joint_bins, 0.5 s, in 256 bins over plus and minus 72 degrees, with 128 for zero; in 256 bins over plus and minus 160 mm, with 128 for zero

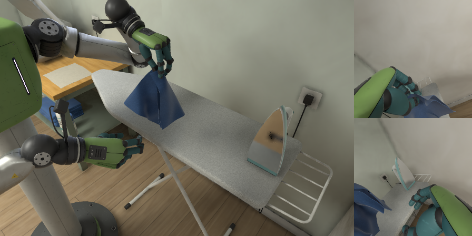R joints 64 32 -67 107 60 -39 83, 529 95 1105, -18 85 -50, 98 21 0, 42, tips 15 18 124, 23 75 126, 6 76 125, -10 41 66, -22 39 60. L joints 53 50 -15 129 48 -99 40, 513 273 1221, 35 -4 -93, -93 1 -36, 0, tips 14 -41 124, 24 -51 124, 2 -51 124, -10 -43 56, -22 -42 51. Camera 916 -253 1590, -43 65 -63, 83 55 0

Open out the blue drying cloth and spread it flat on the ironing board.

128 128 128 128 128 128 128 111 128 128 128 128 128 128 128 128 128 128 128 128 128 128 128 85 125 168 130 143 174 117 1 128 128 128 128 128 128 128 128 128 128 128 128 128 128 128
